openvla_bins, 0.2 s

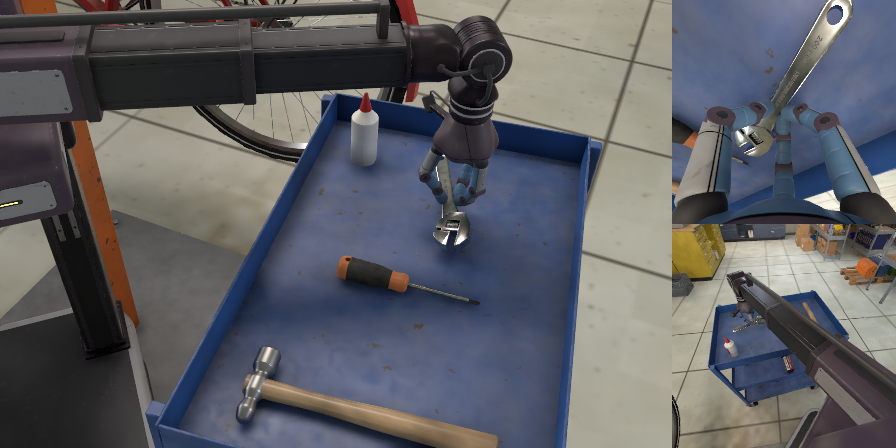R 184 -43 1135, -1 73 68, 100 -1 2, 6, tips 0 -21 146, 5 2 145, -5 2 145. Camera 1591, 1 -73 -68

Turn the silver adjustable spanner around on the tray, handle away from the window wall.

124 130 126 127 173 171 21 128 128 128 128 128 128 128 128 128
